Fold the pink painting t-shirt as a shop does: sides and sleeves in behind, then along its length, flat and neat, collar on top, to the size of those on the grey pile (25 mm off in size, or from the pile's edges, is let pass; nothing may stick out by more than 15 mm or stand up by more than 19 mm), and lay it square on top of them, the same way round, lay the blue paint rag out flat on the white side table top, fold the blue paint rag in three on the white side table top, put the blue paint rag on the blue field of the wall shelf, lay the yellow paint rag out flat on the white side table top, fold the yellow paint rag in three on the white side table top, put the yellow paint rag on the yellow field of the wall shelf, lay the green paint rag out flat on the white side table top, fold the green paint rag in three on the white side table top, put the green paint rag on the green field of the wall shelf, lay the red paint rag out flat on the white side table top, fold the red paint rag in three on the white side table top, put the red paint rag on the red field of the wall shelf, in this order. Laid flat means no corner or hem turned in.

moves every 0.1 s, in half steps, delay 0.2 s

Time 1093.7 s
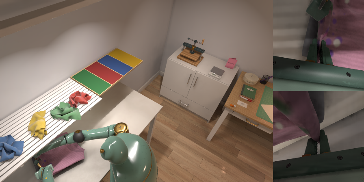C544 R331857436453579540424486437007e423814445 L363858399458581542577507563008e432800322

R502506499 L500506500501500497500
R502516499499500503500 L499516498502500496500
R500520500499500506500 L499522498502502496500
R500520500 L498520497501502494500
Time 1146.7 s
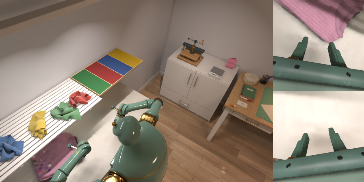C544 R485842501467594510526499596049e571792519 L422834417462590519545500590049e417777340

R502454499e500444504 L502456499e508454497
R500448500e500442504 L502448499e508448497
R500448500e499444503 L502448499e508450497
R500450500e501448502 L500450500e508450497
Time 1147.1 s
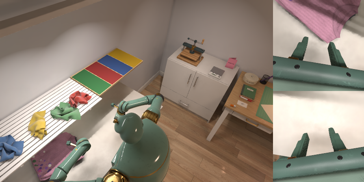C544 R485833501467594510526499596049e571783520 L422825417462590519544500590049e418769339

R502456499e502456499 L502458499500498500500e508456497
R500454500e502456499 L502456499e506456499
R499456498e502458499 L500456500e508456497
R501456497e502456499 L500454500e506454499
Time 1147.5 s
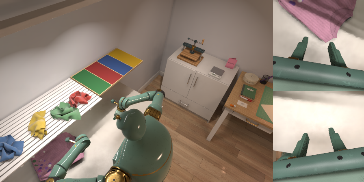C544 R485823501467594510526499596049e571772521 L422815417462590518544500590049e420759339

R500456500e502456499 L500456500e506456499
R500458500e502458499 L500458500e505456497
R500458500e502458499 L502458499e505458497
R502458499e502458499 L502458499e505458497
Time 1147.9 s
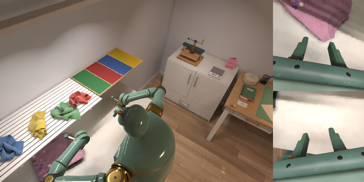C544 R485813501467594510526499596049e571762520 L422805417461590518544500590049e421749339

R502458499e502458499 L500458500e505458497
R500458500e502456499 L500458500e505458497
R500454500e500454500 L500454500e503454498
R500458500e500458500 L500460500e503460498
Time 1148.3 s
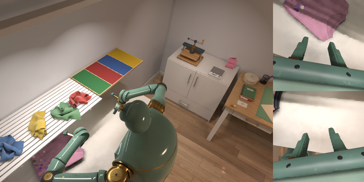C544 R485804501467594510526499596049e571753520 L422796417462590518544500590049e422739338

R500462500e502460499 L500462500e503462498
R500458500e500456500 L500456500e503458498
R502456499e500456500 L502456499e503458498
R502458499e500456500 L502458499e503458498
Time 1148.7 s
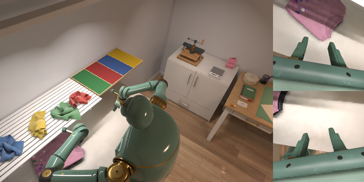C544 R485794501467594510526500596049e571741520 L422786417462590518544500590049e424728338

R502460499e500456500 L500460500e503458498
R500462500e500456500 L500462500e503462498
R500466500e500456500 L500468500e503464498
R500476500e500466500 L501476497e503472498
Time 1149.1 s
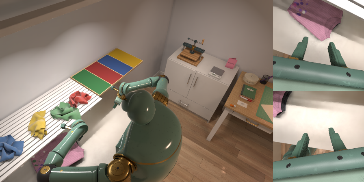C544 R485786501467594510526499596049e571734520 L422778417461590518544500590049e424721338

R500484500 L501484497
hold
hold
hold
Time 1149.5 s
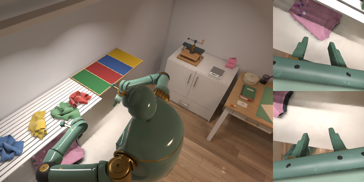C544 R485782501467594510526499596049e571727520 L422774417462590518544501590049e425715338

hold
L499496498500500500505
L488488496499498498500
L475478490499496498500
L458468481501494497500
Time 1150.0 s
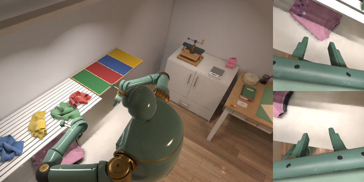C544 R485781501467594510526499596049e571727520 L422773417461590518544501590051e424715337

L445458476500490496505
L434450470498488497500
L434450470498490497504
L431448472499490498500
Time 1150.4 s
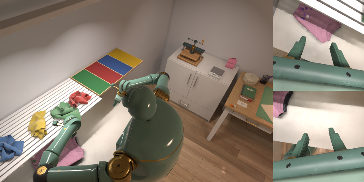C544 R485781501467594510526499596049e571727520 L413767413463591516539500592059e424711333

L429450473499488498504
L429458476499488498500
L426470480499490498506
L423484487499488498500
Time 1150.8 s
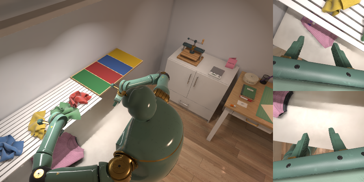C544 R485781501467594510526499596049e571727520 L396755407464592511530500595067e424704329

L419492491500488500506
R500498500 L419498494501488502500
L416502494499488503506
L415506496499488503500
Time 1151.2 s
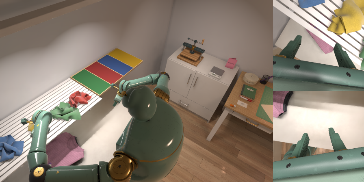C544 R485781501467594510526499596049e571727520 L379752404465593508522500598079e424704333

L418510497501488502500
L435508498501490502500
L457504499499494503500
L480500498499496503500
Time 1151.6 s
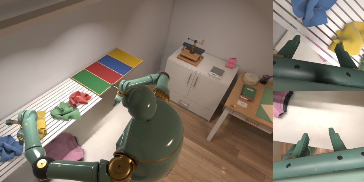C544 R485781501467594510526499596049e571727520 L361753403464593505513500599085e424706344

L496500500499498503505
L500500500
hold
hold
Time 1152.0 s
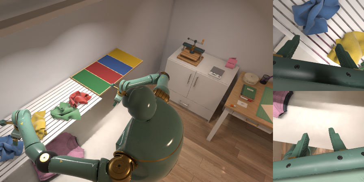C544 R485781501467594510526499596049e571727520 L357754403463593504511500599090e424706347

hold
hold
L498506504501506502494
L492514510501512506486
L485524514502520511500
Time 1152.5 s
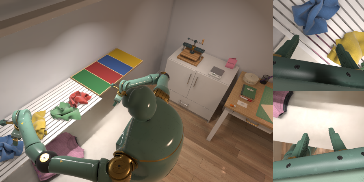C544 R485781501467594510526499596049e571727520 L356754403463593504511500599090e424707346

L480532517501526513493
L479536520501530513500
L482536521502530515492
L484536519501530516500
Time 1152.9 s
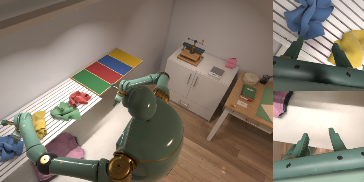C544 R485781501467594510526499596049e571727520 L353759406458590510525501597069e424710346

L484538519501530516492
L485538521502530515500
L487540520502528515500
L489544516502520511500
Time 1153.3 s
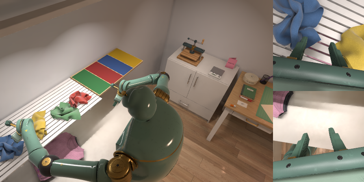C544 R485781501467594510526499596049e571727520 L349767410452585521546504589053e425716346

L492548510501510506500
L496542505502504503500
L498532504501502502503
L497516499
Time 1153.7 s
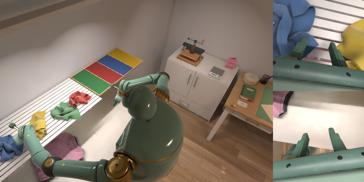C544 R485781501467594510526499596049e571727520 L347777413449581529558507581053e427722349

L502506499500500500495
L502502499
hold
hold
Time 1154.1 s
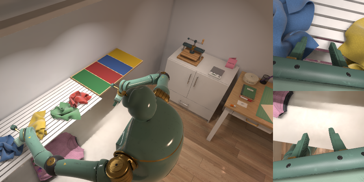C544 R485781501467594510526499596049e571727520 L346782414449581530559507581051e428724351

hold
L501506494498500501492
L499508491497498499483
L496508486
L491508482497500499491
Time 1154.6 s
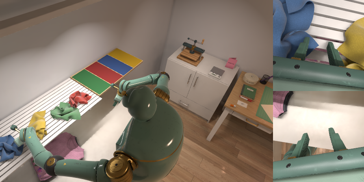C544 R485781501467594510526500596049e571727520 L347782414449580530559507580035e428725351

L491508482
L490508480498500501490e501494497
L490508480
L491508482497498499491
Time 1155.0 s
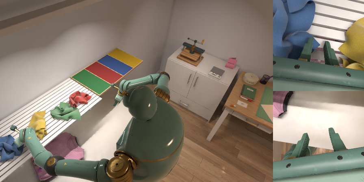C544 R485781501467594510526500596049e571727520 L346782413449581530559507580027e427725350

L492510484499498498491
L493508488499500498495
L495500489
L500486493
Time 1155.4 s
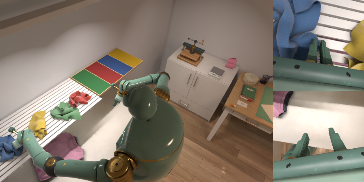C544 R485781501467594510526499596049e571726520 L345782410449581530559507581007e427724349

L503466489
L507454489
L506466491
hold
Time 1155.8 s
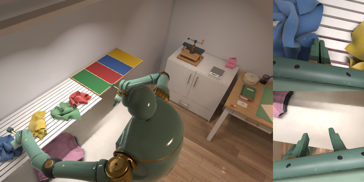C544 R485781501467594510526499596049e571726520 L344777408449581529559508581001e426721344

hold
hold
hold
hold
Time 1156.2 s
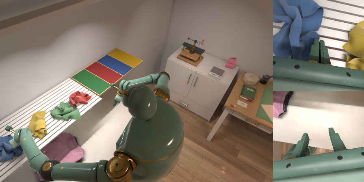C544 R485781501467594510526499596049e571726520 L345774407449581529559507581001e426720343

L501484497
L499468494
L501446490501498502500
L502430487
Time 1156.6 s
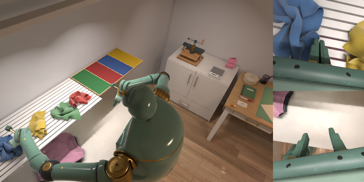C544 R485781501467594510526499596049e571726520 L345772407449581529559508581001e426719342

L504420483
L506420482
L507420484499500498500e496456479
L510422486500500496500
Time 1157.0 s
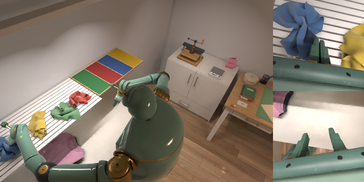C544 R485781501467594510526499596049e571726520 L345757404448580529558508581001e424712336

L517424485496500490500
L522424486497500488500
L525428487497500488500
L528426488496500486500
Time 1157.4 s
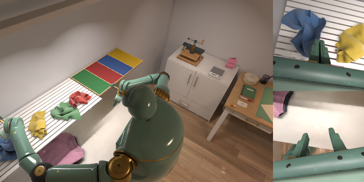C544 R485781501467594510526499596049e571726520 L348740401452583528558506581001e424703333

L529428486496498486500
L531434485496498486500
L543442485494500483500
L554454485490500480500
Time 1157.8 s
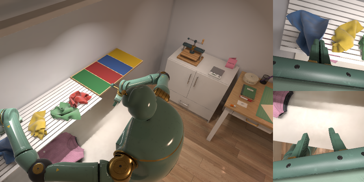C544 R485781501467594510526499596049e571726520 L354725398460588526558503581001e424694333

L568472484486500478500
L578484482482500476500
L583488481482500476500
L580490485485500476500
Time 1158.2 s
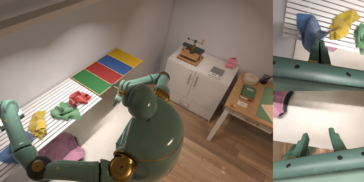C544 R485781501467594510526499596049e571726520 L365716395471593520558501581001e425689332

L577496499488500481500
L574502513492500486500
L572508528
L568512538
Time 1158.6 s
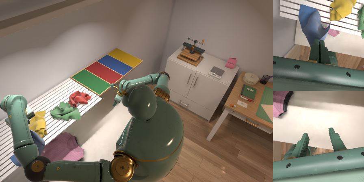C544 R485781501467594510526499596049e571726520 L384714393486599509558501581001e427683329

L568514540
L564514538
L551510532
L533508522
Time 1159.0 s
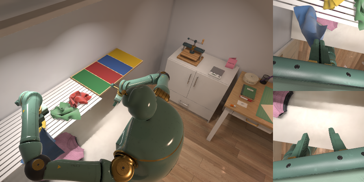C544 R485781501467594510526499596049e571726520 L398717401487599508558501581001e427682331

L516506511
hold
hold
hold
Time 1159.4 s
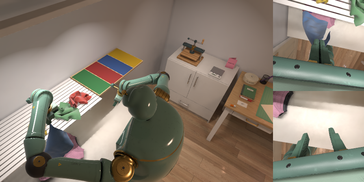C544 R485781501467594510526499596049e571726520 L404719405488599508558501581001e427681332

L502498499
hold
hold
hold
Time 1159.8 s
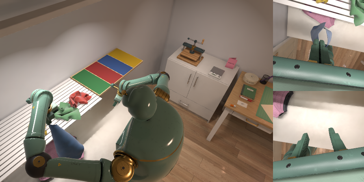C544 R485781501467594510526499596049e571726520 L404718405488599508558500581001e427681332

hold
hold
hold
hold
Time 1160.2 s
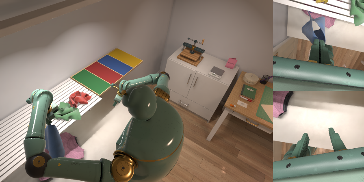C544 R485781501467594510526499596049e571726520 L404718405488599508558500581001e427681332

hold
hold
hold
hold
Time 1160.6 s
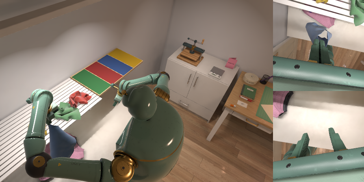C544 R485781501467594510526499596049e571726520 L404718405488599508558500581001e427681332

hold
hold
hold
hold
